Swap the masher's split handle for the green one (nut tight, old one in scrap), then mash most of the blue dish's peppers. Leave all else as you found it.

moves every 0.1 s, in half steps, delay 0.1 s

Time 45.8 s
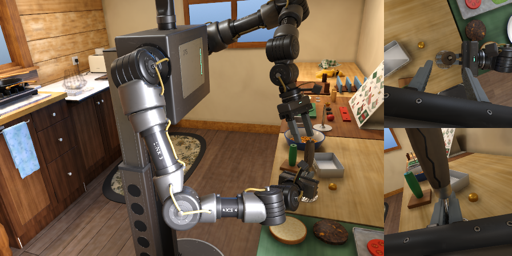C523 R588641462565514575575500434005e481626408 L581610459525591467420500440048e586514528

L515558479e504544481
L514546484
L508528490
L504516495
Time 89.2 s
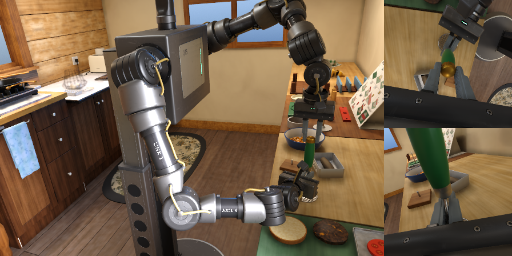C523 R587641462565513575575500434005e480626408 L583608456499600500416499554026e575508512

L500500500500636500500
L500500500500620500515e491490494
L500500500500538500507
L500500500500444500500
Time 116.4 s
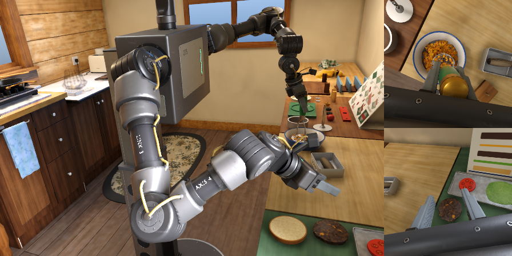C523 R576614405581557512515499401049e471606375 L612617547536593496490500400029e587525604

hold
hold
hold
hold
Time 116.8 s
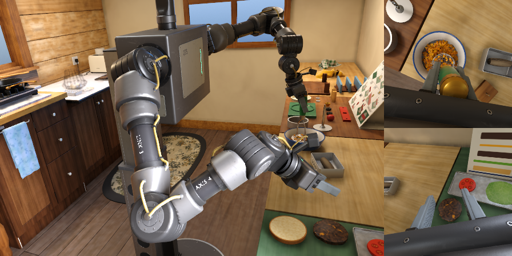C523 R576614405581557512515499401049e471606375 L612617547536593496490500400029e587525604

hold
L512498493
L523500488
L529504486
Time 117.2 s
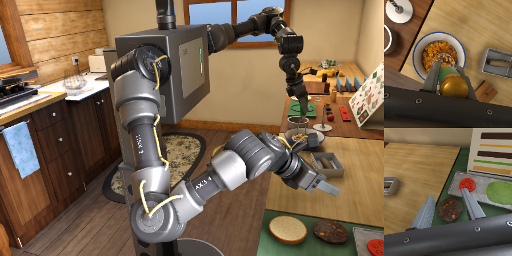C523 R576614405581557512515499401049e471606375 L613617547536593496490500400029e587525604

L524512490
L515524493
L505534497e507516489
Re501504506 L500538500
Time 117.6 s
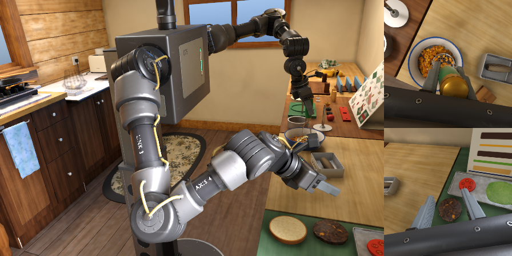C523 R576614405581557512515499401049e471606375 L617620545536593496490500400029e588527602

L498534501
L498526501
L497530502
L499530503
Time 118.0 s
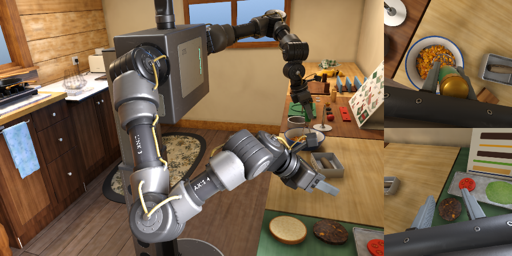C523 R575614405582557512515499401049e471607375 L617623544538592496490500400029e589529600

L500528504
L501512506
L501496506
L503478505
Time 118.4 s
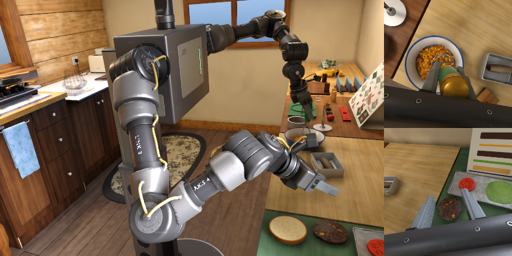C523 R576614405581557512515499401049e471607375 L617623544537593496490500400029e589529601

L505464504
L510462505
L517472508
L521490511
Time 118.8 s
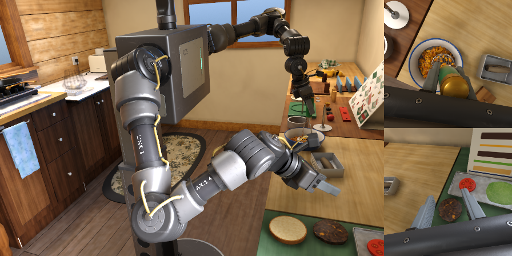C523 R576614405581557512515499401049e471607375 L619617546536593496490500400029e588526602

L520506509
L513526506
L504536502
L498538501
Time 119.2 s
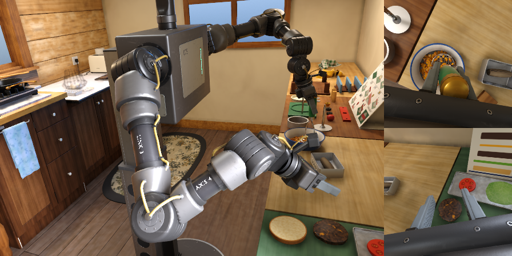C523 R576614405581557512515499401049e471607375 L622620547536593496490500400029e588527603

L497534499
L498528501
L498530501
L502530503
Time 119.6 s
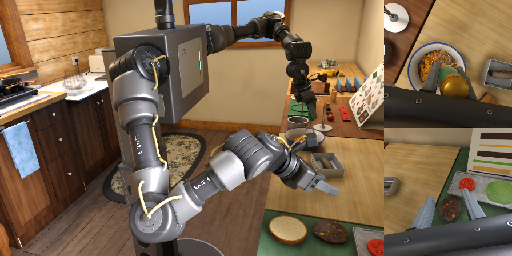C523 R575614405582557512515499401049e471607375 L621623546538593496490500400029e589531603

L502528503
L502512503
L500496504e499488498
L501478506
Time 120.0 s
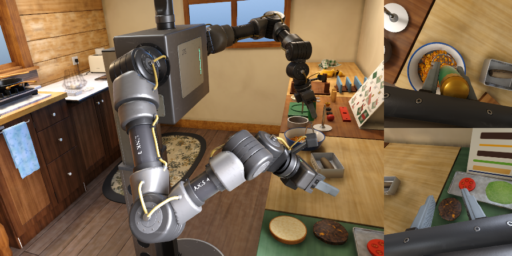C523 R576614405581557512515499401049e471607375 L622623546537593496490500400029e588530603

L503464508
L503462517
L504470526
L506490529
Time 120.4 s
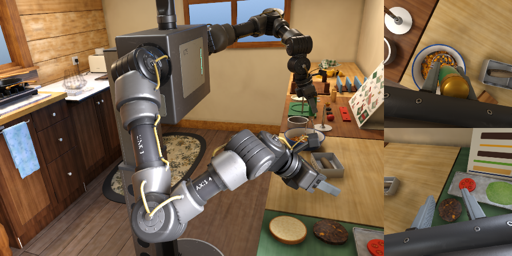C523 R576614405581557512515499401049e471607375 L622618549536593496490500400029e587527604

L509508525
L505528516
L501536506
L499538498
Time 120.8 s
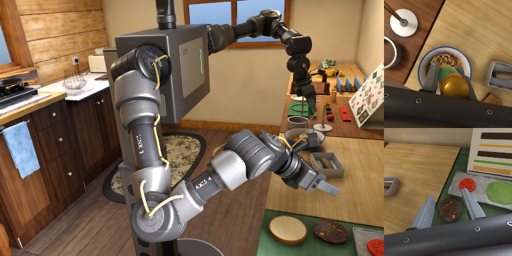C523 R576614405581557512515499401049e471607375 L624620553536593496490500400029e585528609

L499532498
L497526499
L498530501
hold
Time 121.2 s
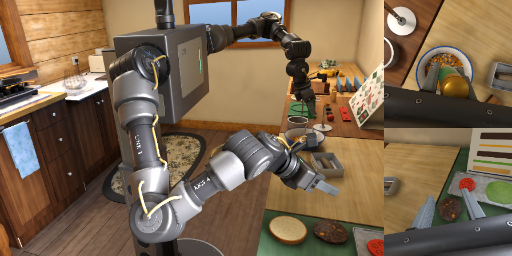C523 R575614405582557512515499401049e471607375 L623623552538593497491500400029e586531608

L502528503
L503512505
L503496505
L500478504
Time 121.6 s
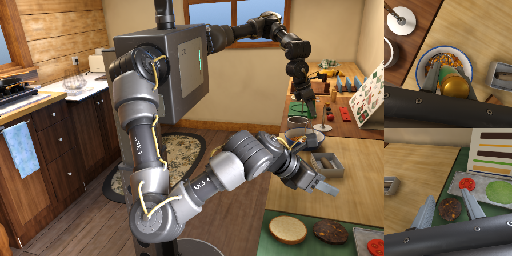C523 R576614405581557512515499401049e471607376 L623623552537593496490500400029e586531608

L497464507e493472504
L485462514
L473472521
L473490524
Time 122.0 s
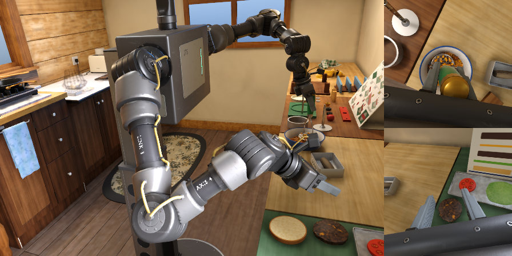C523 R576614405581557512515499401049e471607375 L622618554536593496490500400029e584527610

L480506522
L490526514
L494538506
L498540501
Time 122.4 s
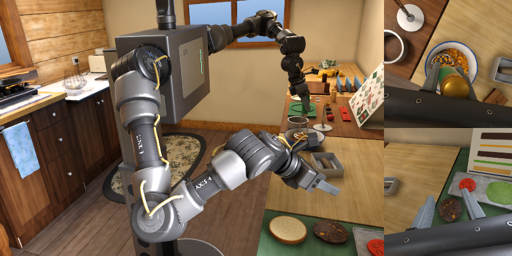C523 R576614405581557512515499401049e471607375 L619620558536593496490500400029e582528614

L499534498
L498526501
L498528501
L501530502
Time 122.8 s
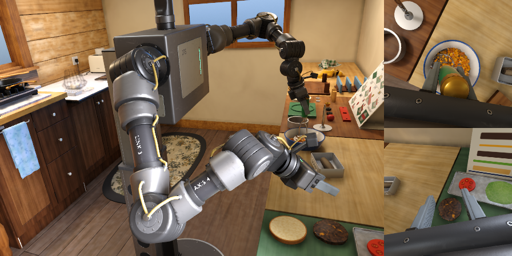C523 R575614405582557512515499401049e471607375 L618623557538593497491500400029e583532614

L502528503
L502512503
L500496504
L499478503
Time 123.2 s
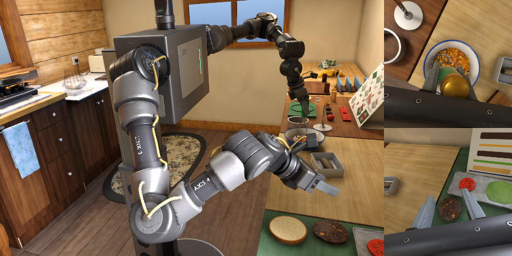C523 R576614405581557512515499401049e471607375 L618623558537593496490500400029e582531614

L496464500e496474500
L483462496e496472500
L471470492
L469490491
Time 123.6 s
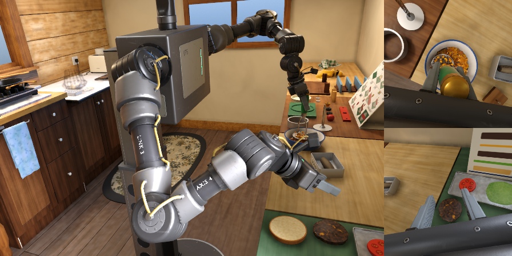C523 R576614405581557512515499401049e471607375 L617618557536593496490500400029e582528614

L475506494
L486528497
L494538499
L497540499
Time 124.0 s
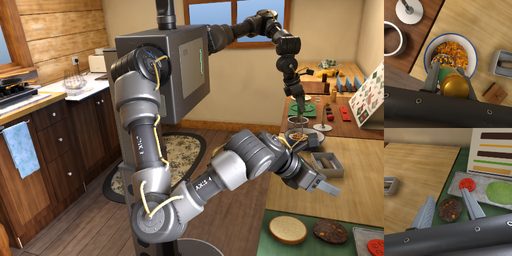C523 R576614405581557512515499401049e471607375 L613620556536593496491500400029e582528613

L498534501
L498526501
L499528503
L502530503
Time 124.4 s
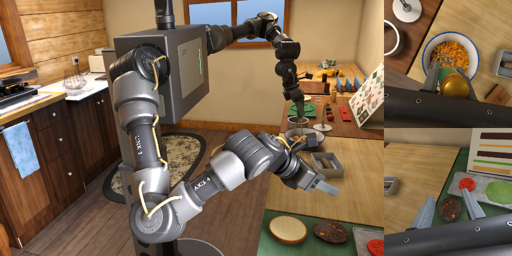C523 R575614405582557512515499401049e471607375 L612623556538592496490500400029e583531613

L502526503
L500508504
L500486504
L500466504
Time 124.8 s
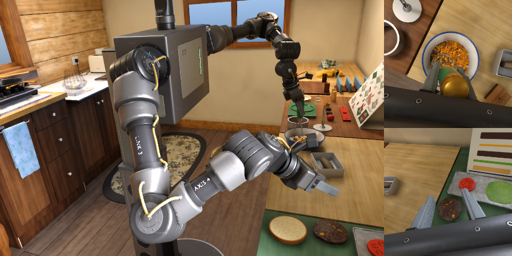C523 R576614405581557512515499401049e471607375 L612623556537593496490500400029e583531613

L499454503e494466501
L497462499
hold
hold
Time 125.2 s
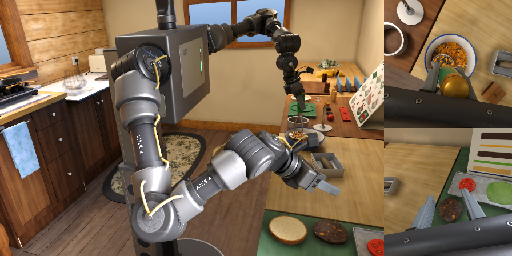C523 R576614405581557512515499401049e471607375 L612616556536593496490500400029e582526614

hold
hold
L500498500
hold
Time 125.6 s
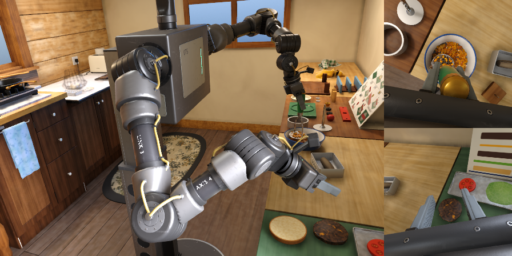C523 R576614405581557512515499401049e471607375 L613617556536593496490500400029e582526614

hold
hold
hold
hold
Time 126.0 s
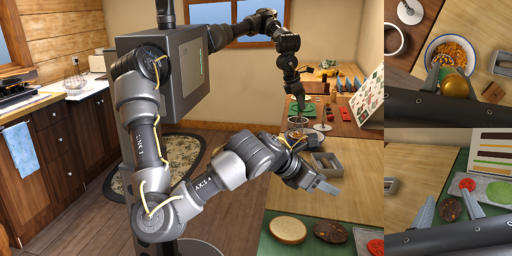C523 R576614405581557512515499401049e471607375 L613617556536593496490500400029e582526614

hold
hold
L522498479
L544500461
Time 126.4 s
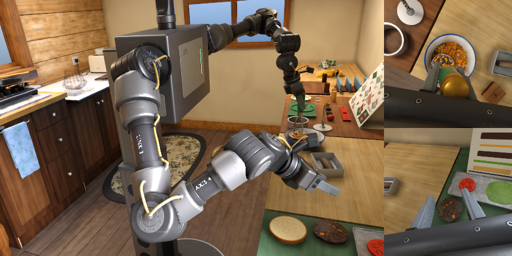C523 R576614405581557512515499401049e471607375 L613617556536593496490500400029e582526614

L555504452
L546512460
L527524476
L509536492
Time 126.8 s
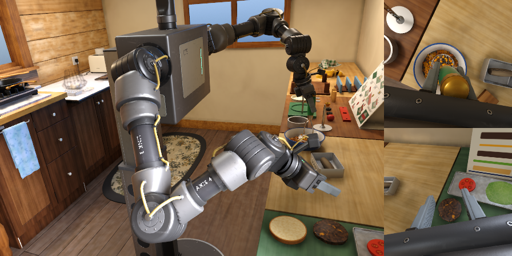C523 R576614405581557512515499401049e471607375 L622619548536593497490500400029e587528604

L498538501
L497534502
L498526501
L500528500
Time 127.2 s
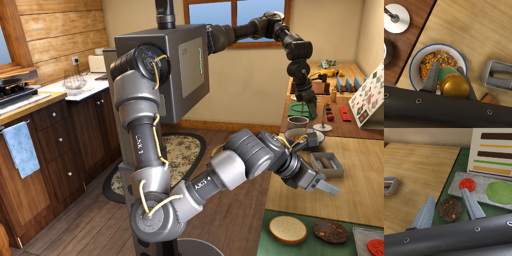C523 R576614405581557512515499401049e471607375 L622623548537593496490500400029e588530604

L501530502
L502528503
L501512506e501498497
L501494506
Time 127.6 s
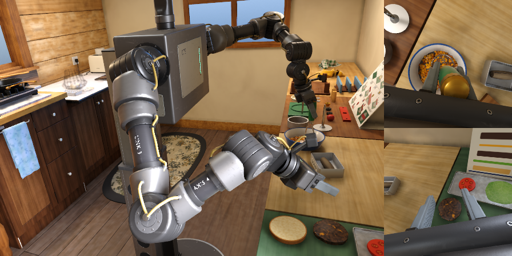C523 R575614405581557512515499401049e471607376 L622623547537593496490500400029e588531603

L501478506
L501464509
L498460523
L494470536
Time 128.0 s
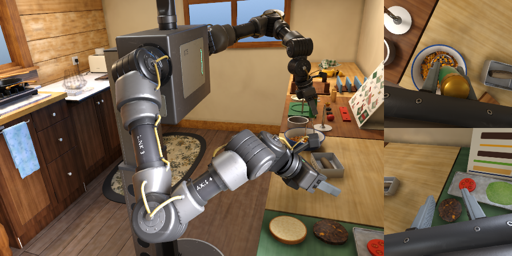C523 R577614405581557512515499401049e471607375 L623619548536593496490500400029e587528604

L495490541
L498508534
L498526520
L500536507
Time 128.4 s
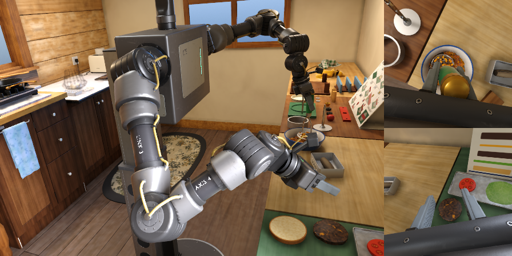C523 R576614405581557512515499401049e471607375 L622618555536593496490500400029e584528611

L498540501
L499534498
L498526501
L498528501
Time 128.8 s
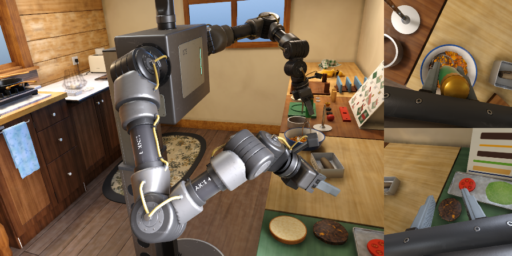C523 R576614405581557512515499401049e471607375 L622623556537593497490500400029e584531611

L501530502
L502526503
L502508503e498492501
L500484504
